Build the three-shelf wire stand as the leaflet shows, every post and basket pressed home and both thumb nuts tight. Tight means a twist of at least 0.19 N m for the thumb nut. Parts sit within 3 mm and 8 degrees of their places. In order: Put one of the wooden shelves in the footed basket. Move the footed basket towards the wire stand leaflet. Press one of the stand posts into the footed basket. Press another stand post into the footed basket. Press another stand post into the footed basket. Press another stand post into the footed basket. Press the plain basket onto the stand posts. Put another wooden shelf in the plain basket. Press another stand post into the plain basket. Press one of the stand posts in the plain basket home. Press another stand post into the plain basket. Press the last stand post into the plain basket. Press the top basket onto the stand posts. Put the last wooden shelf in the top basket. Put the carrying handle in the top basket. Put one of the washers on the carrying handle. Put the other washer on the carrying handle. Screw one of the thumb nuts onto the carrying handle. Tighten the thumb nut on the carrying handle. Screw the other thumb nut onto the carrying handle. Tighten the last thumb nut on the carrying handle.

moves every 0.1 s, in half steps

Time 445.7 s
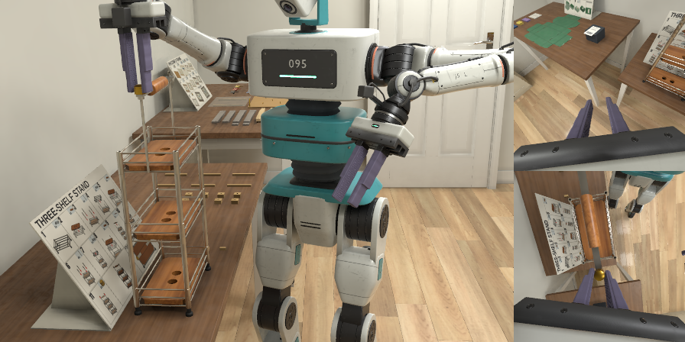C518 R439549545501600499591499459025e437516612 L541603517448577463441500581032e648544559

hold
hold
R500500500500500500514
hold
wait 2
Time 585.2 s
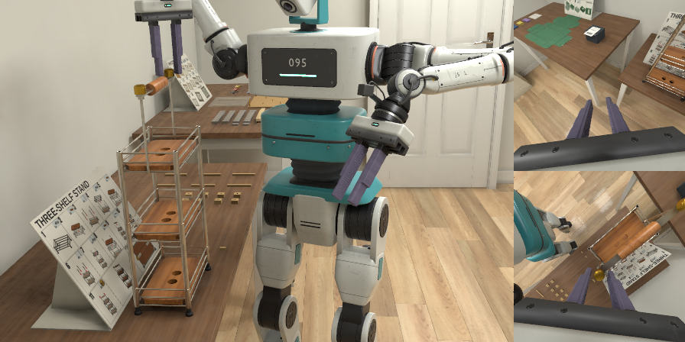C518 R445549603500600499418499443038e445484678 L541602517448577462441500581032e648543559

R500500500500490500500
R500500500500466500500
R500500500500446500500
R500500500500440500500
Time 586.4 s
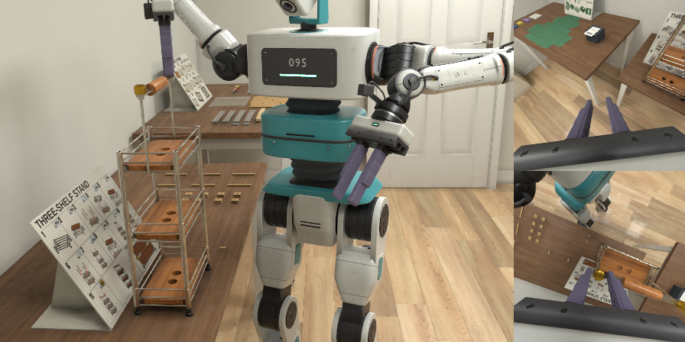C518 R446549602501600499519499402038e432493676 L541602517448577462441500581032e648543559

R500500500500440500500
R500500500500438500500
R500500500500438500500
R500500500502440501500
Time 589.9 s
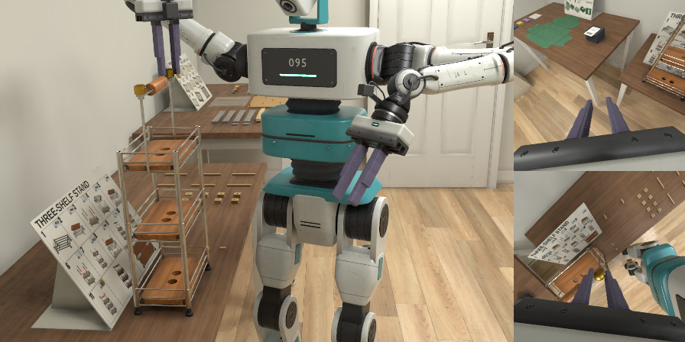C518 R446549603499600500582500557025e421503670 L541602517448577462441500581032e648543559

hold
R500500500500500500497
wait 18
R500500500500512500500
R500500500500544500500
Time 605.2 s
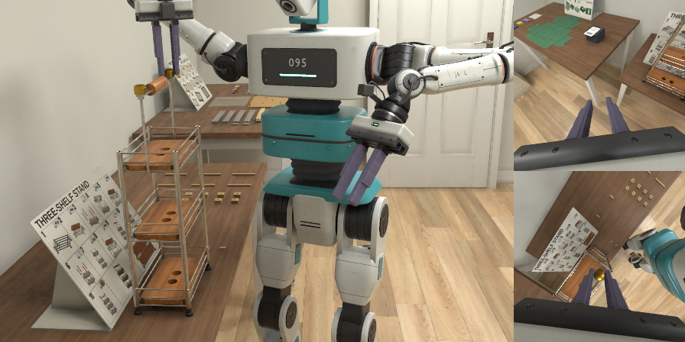C518 R446549603500600500595500531025e423501671 L541602517448577462441500581032e648543559

R500500500500550500500
R500500500500534500500
R500500500500528500500
R500500500500526500500
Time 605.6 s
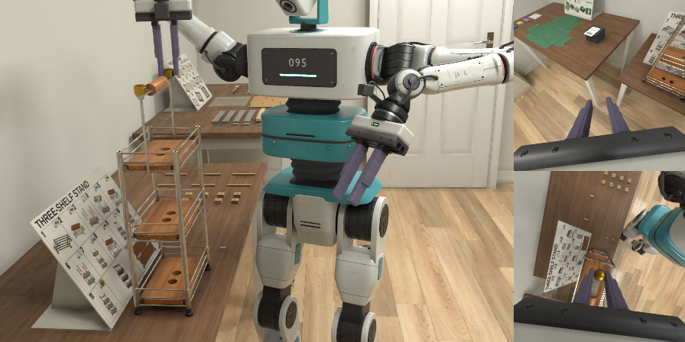C518 R446549603500600501600500501025e425499673 L541602517448577462441500581032e648543559

R500500500499526502500
R500500500499528502500
R498500499500528500500
R499500497500526500500
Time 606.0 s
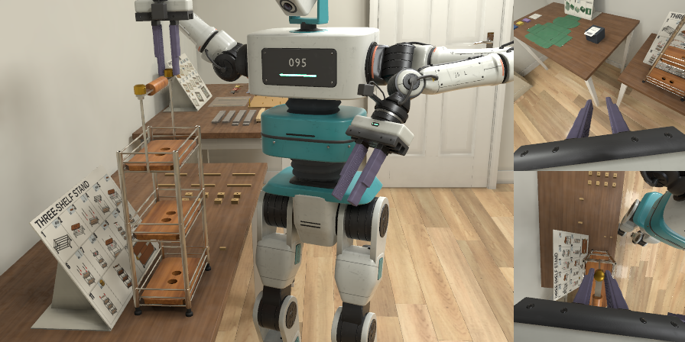C518 R446549603500600500598500481025e426498673 L541602517448577462441500581032e648543559

R500500500500492500500
hold
hold
hold
hold
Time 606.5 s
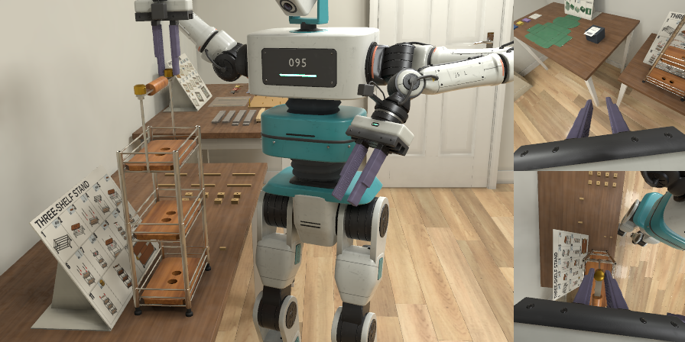C518 R446549603500600500599500484024e426498674 L541602517448577462441500581032e648543559

R500500500500500500515
R500500500500500500514
hold
hold
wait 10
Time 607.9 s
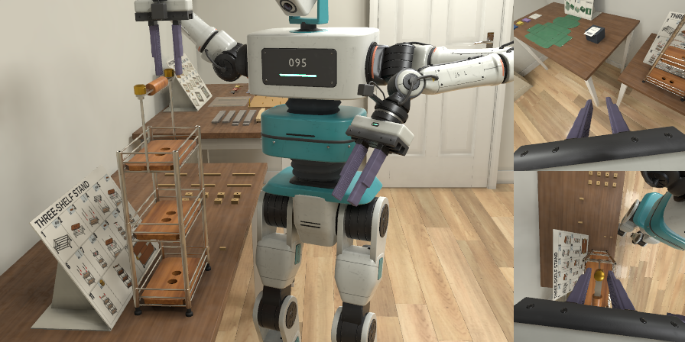C518 R446549603500600500599500484038e426498674 L541602517448577462441500581032e648543559

R500500500500490500500
R500500500500466500500
R500500500500448500500
R501500498500440500500
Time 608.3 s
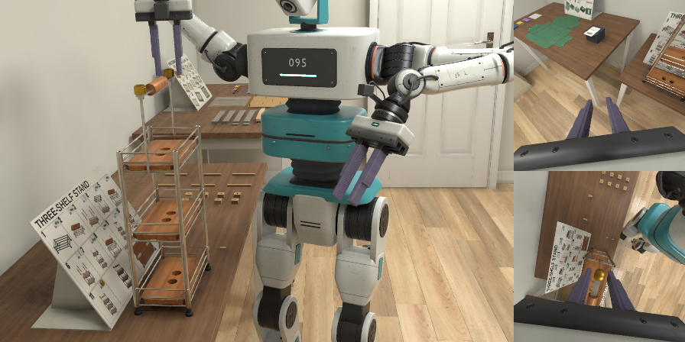C518 R446549603500600500600500506038e425499673 L541602517448577462441500581032e648543559

R502500501500438500500
R502500501500438500500
R500500500500448500500
R500500500500472500500
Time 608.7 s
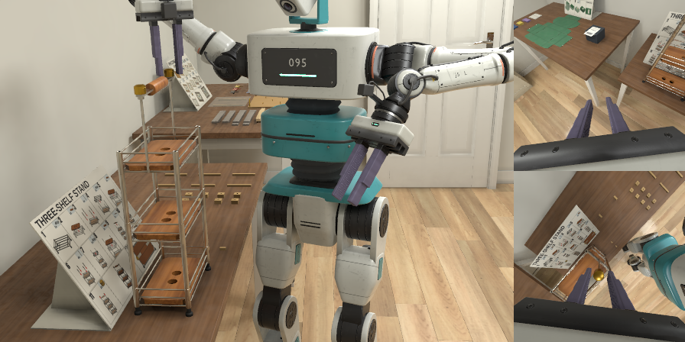C518 R446549603500600500588500548038e423501672 L541602517448577462441500581032e648543559

hold
R500500500
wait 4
R500500500500500500493
hold
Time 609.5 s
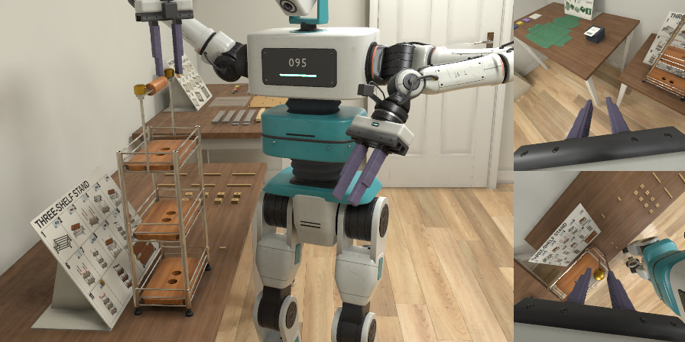C518 R446549603500600500586500551038e422501672 L541602517448577462441500581032e648543559

hold
R500500500500500500493
R500500500500500500493
R500500500500500500493
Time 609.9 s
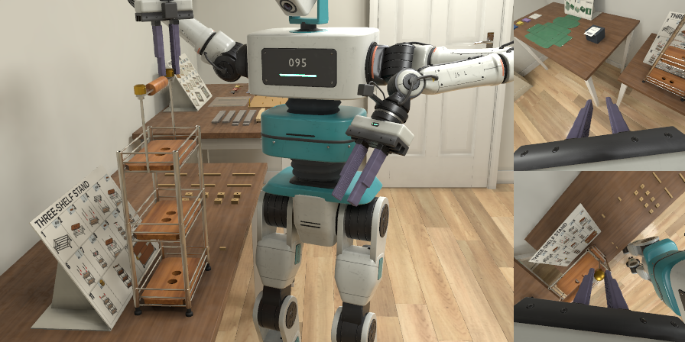C518 R446549603500600500586500551025e422501672 L540602517448577463441500581032e648543559

R502500501500500500493
hold
R502500501500500500493
hold
R500500500
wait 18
R500500500500504500500
R500500500500512500500
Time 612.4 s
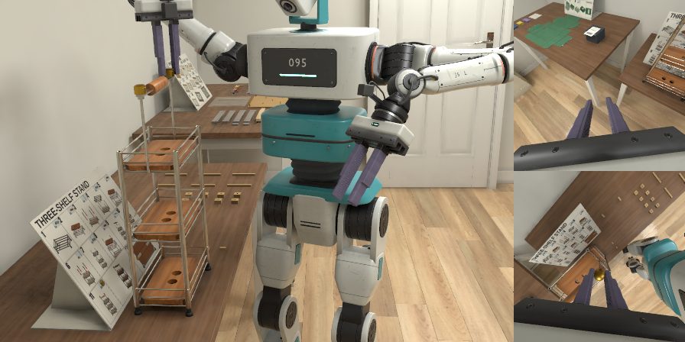C518 R446549603500600500586500550024e423501672 L541602517448577462441500581032e648543559

R500500500500520500500
R500500500500522500500
R501500498500522500500
R500500500500522500500
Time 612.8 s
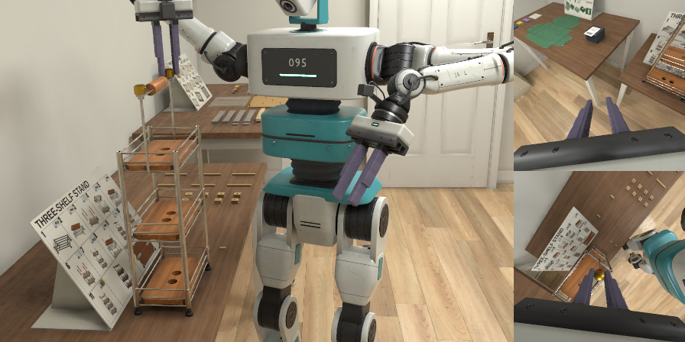C518 R446549603500600500593500537024e423500672 L541602517448577462441500581032e648543559

R500500500500520500500
R500500500500516500500
R500500500500512500500
R500500500500508500500
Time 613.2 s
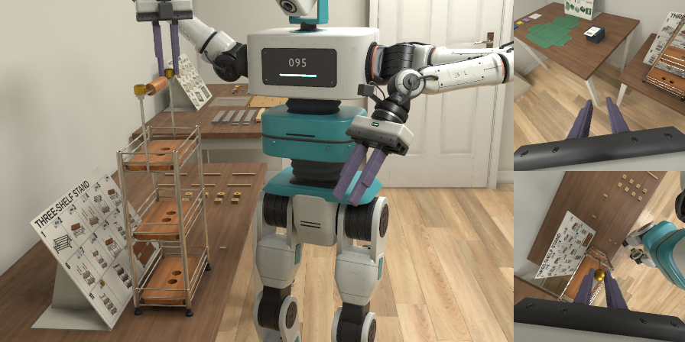C518 R446549603500600500596500527024e424499673 L541602517448577462441500581032e648543559

R500500500500508500500
R500500500500508500500
R502500501500508500500
R500500500500508500500
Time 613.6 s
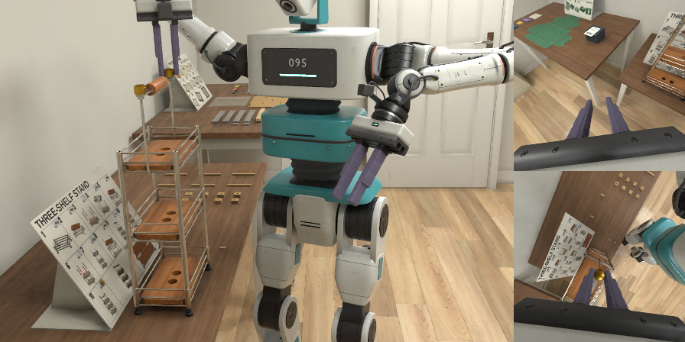C518 R446549603500600500598500522024e425499673 L541602517448577462441500581032e648543559

R500500500500508500500
R500500500500510500500
R500500500500510500500
R500500500500508500500
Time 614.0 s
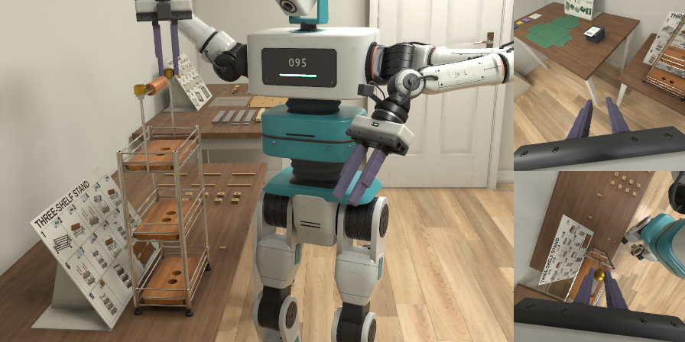C518 R446549603500600500599500516024e425499673 L541602517448577462441500581032e648543559

R502500501500508500500
R502500501500508500500
R500500500500508500500
R500500500500510500500
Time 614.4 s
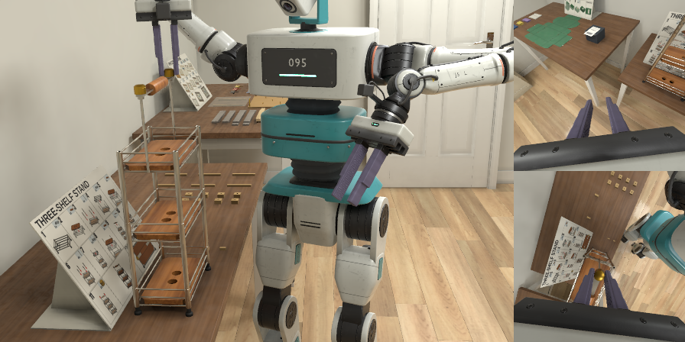C518 R446549603500600500599500511024e425498673 L540602517448577463441500581032e648543559

R500500500500510500500
R500500500500508500500
R500500500500508500500
R500500500500508500500
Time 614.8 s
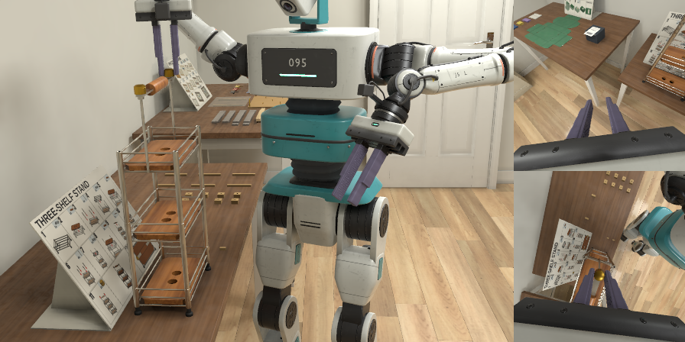C518 R446549603500600500600500506024e426498673 L541602517448577463441500581032e648543559

R500500500500510500500
R500500500500510500500
R502500501500508500500
R502500501500508500500
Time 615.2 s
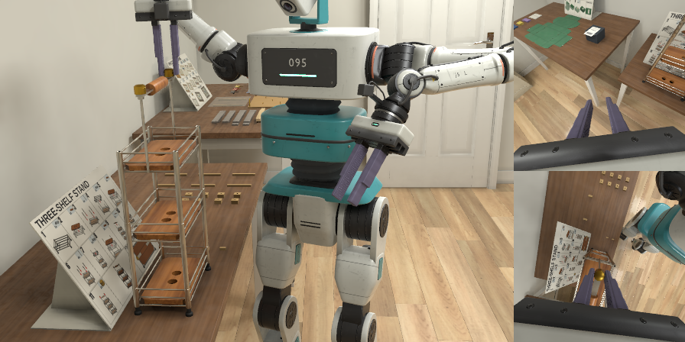C518 R446549603500600500600500500024e426497674 L541602517448577463441500581032e648543559

R500500500500508500500
R500500500500508500500
R500500500500510500500
R500500500500510500500
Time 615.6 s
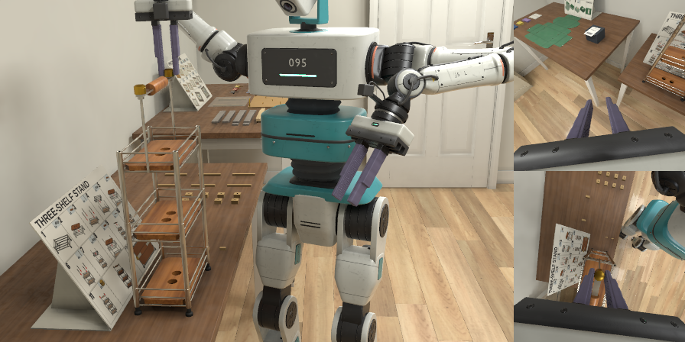C518 R446549603500600500600500495024e427497674 L541602517448577462441500581032e648543559

R502500501500508500500
R502500501500508500500
R500500500500510500500
R500500500500510500500
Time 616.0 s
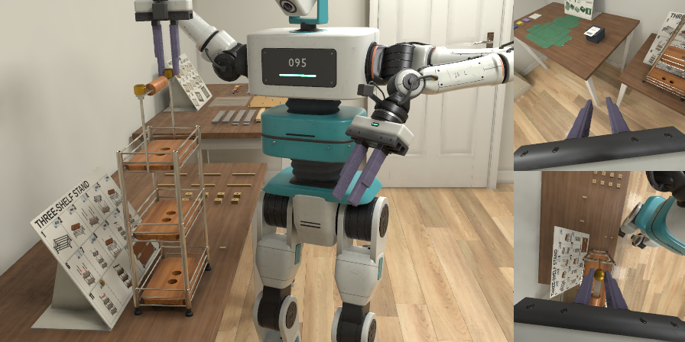C518 R446549603500600500599500489024e427497674 L540602517448577463441500581032e648543559

R500500500500508500500
R500500500500508500500
R500500500500510500500
R500500500500510500500
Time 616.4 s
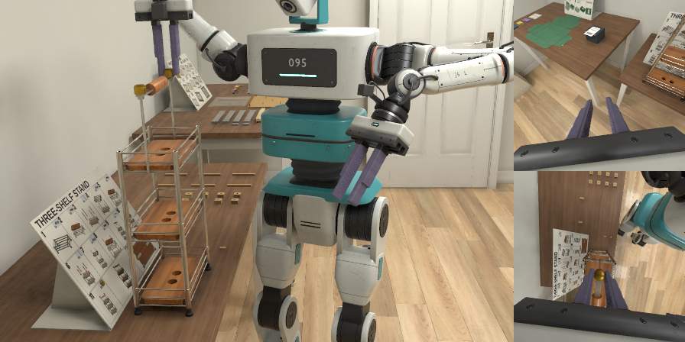C518 R446549603500600500599500484024e428496674 L541602517448577462441500581032e648543559

R500500500500498500500
hold
hold
hold
hold
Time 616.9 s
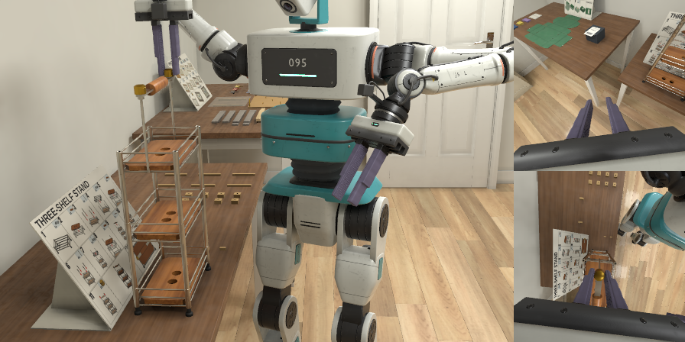C518 R446549603500600500599500484024e428496674 L541602517448577462441500581032e648543559

R500500500500500500515
hold
hold
hold
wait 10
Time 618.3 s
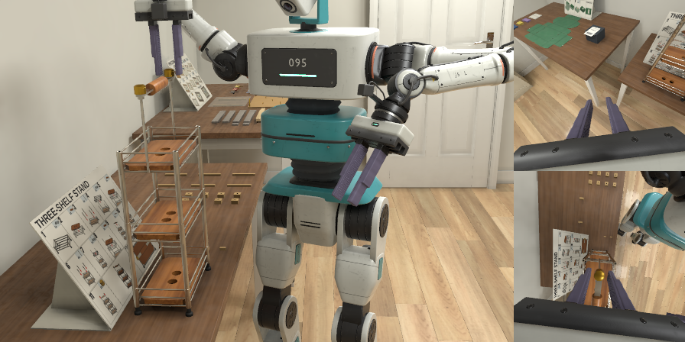C518 R446549603500600500599500484039e428496674 L541602517448577462441500581032e648543559

R500500500500490500500
R500500500500466500500
R500500500500446500500
R500500500500440500500
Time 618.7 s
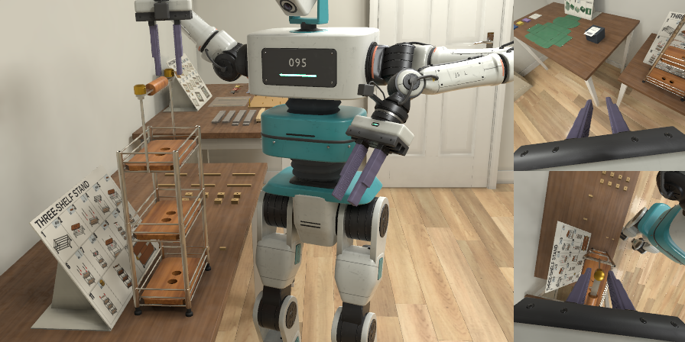C518 R446549603500600500600500507039e426498674 L541602517448577462441500581032e648543559

R500500500500440500500
R500500500500438500500
R502500501500448500500
R502500501500472500500
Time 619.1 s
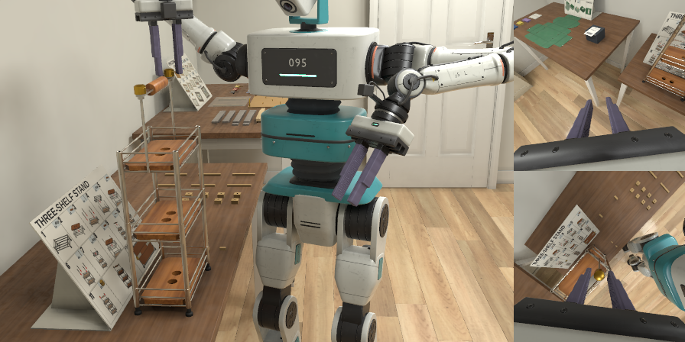C518 R446549603500600500587500549039e424500673 L541602517448577462441500581032e648543559

hold
hold
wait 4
R501500498500500500461
hold
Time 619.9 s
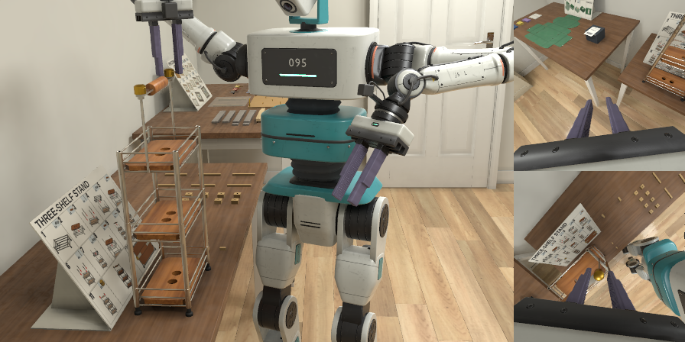C518 R446549603500600500586500552039e424500672 L541602517448577462441500581032e648543559

hold
hold
hold
hold
hold
hold
R500500500
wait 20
R500500500500504500500
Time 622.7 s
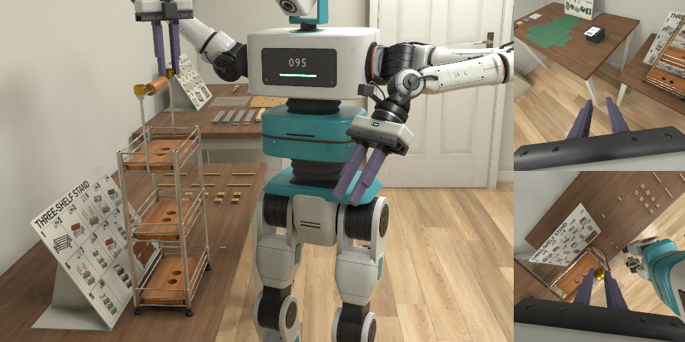C518 R446549603500600500586500551024e424500672 L541602517448577462441500581032e648543559

R500500500500512500500
R500500500500520500500
R500500500500520500500
R499500502500514500500
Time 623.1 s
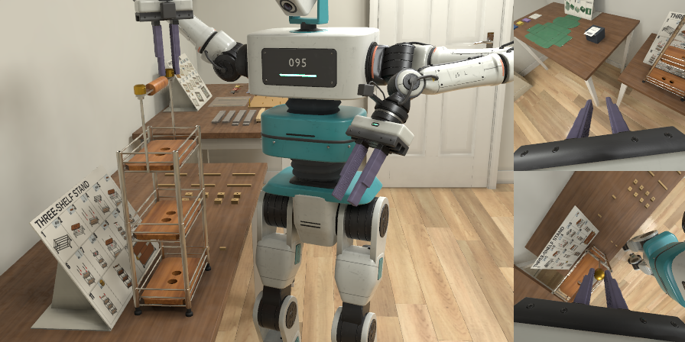C518 R446549603500600500591500541024e424499673 L541602517448577462441500581032e648543559

R499500502500510500500
R500500500500510500500
R500500500500510500500
R500500500500508500500
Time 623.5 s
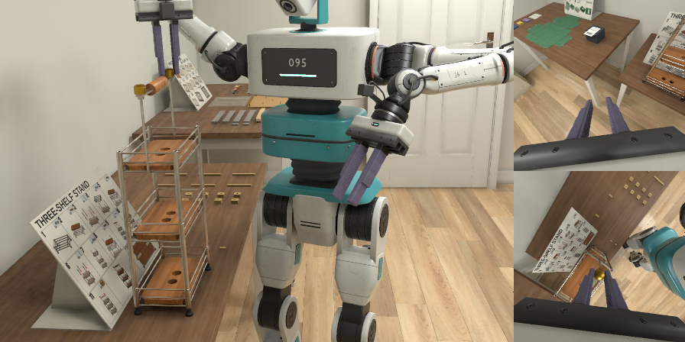C518 R446549603500600500593500536024e425499673 L541602517448577462441500581032e648543559

R500500500500508500500
R500500500500500500500
hold
hold
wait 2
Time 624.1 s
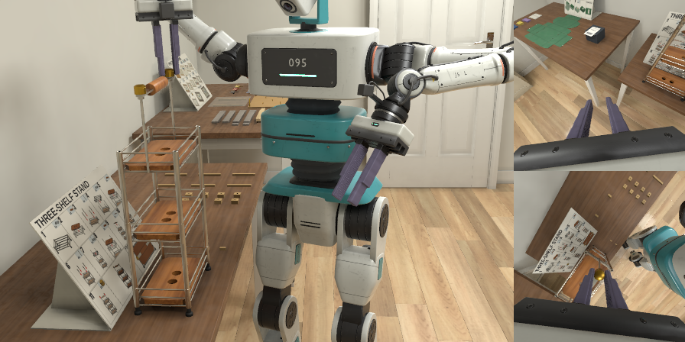C518 R446549603500600500594500535024e425499673 L541602517448577462441500581032e648543559

R500500500500498500515
hold
hold
hold
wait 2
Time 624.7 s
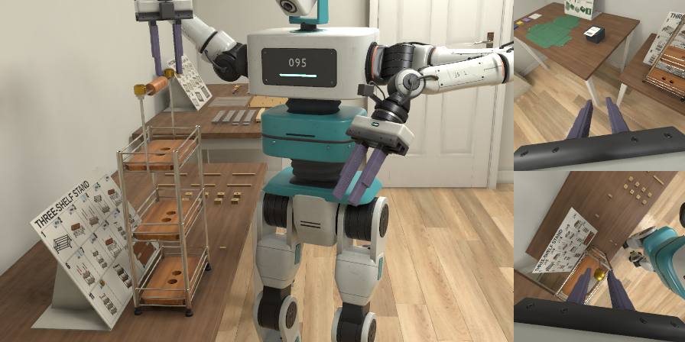C518 R446549603500600500593500536039e425499673 L541602517448577462441500581032e648543559

hold
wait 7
R500486500
R495470504500500500505
R483458520
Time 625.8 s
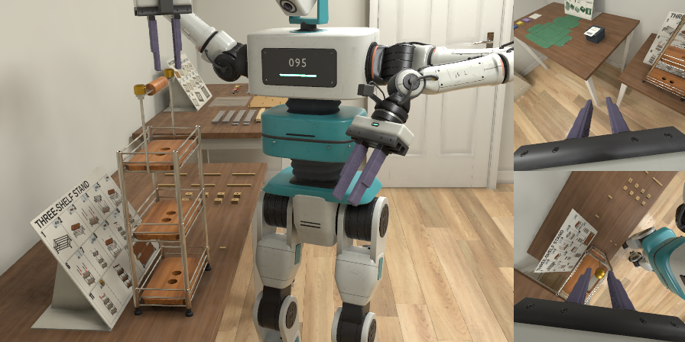C518 R445545603500600500593500536039e426498673 L541603517448577463441500581032e648543559

R467456536
R448474555
R434496570e491530566
R432510577e503528578
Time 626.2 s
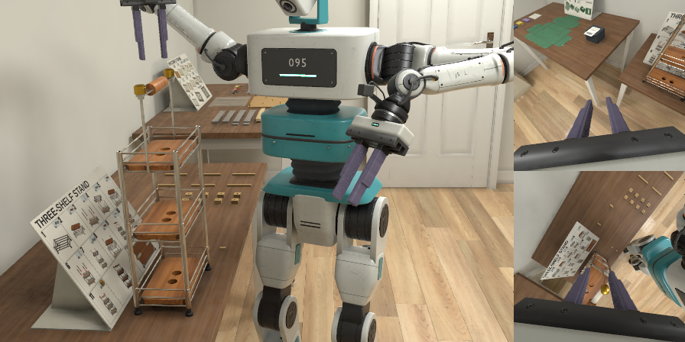C518 R434541616501600499593500536044e424502683 L540602517448577463441500581032e648543559

R435516580e507530575
R437528576e504538571
R441540574e504544569
R448554571e504550564
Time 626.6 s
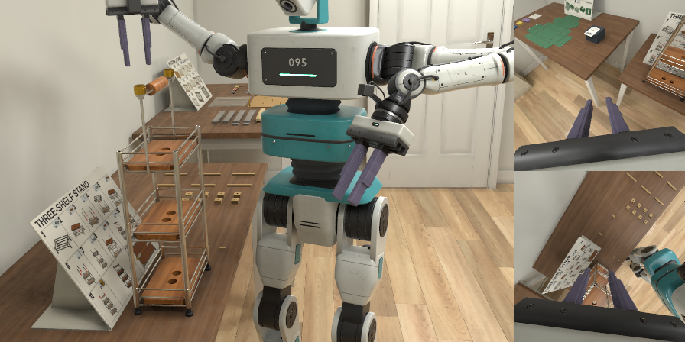C518 R421548632501600499593500536044e425511699 L541602517448577463441500581032e648543559

R454562568e510552563
R458568566e523544564
R461572565e545522567
R463572566e565494565
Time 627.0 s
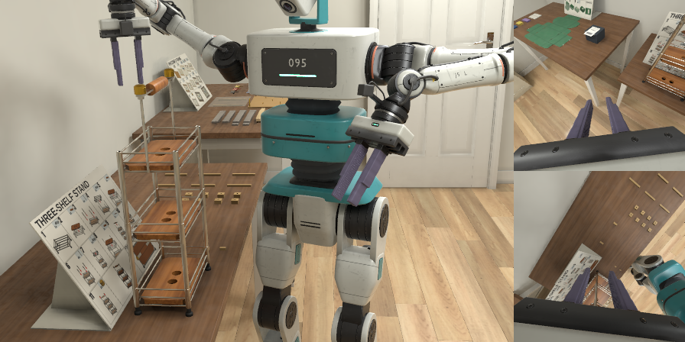C518 R412563646501600499593499536044e429521713 L540603517448577463441500581032e648543559

R466566564e564488553
R474550548
R484532528
R492516512
